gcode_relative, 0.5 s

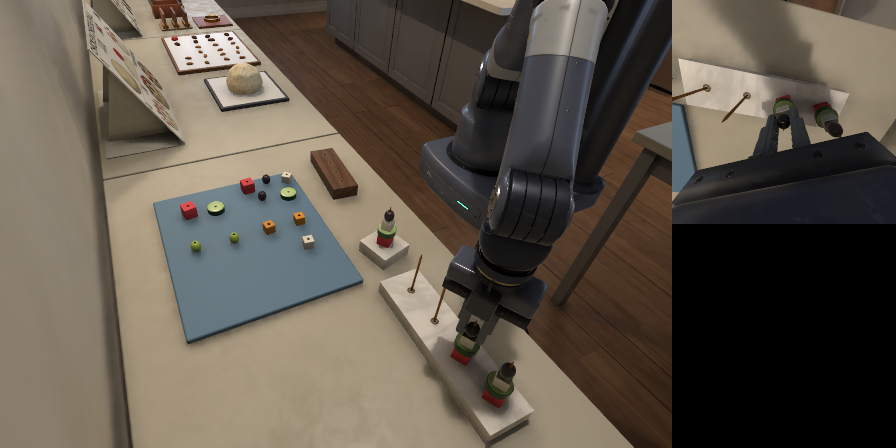R 371 342 98, 0 0 -100, -47 88 0, 19. Base. Camera 714 554 590, -35 -66 -66, -90 43 5

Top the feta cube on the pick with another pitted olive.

G91 G1 X-0.1 Y0.3 Z1.0 A0.0 B0.0 C0.0 S29.6
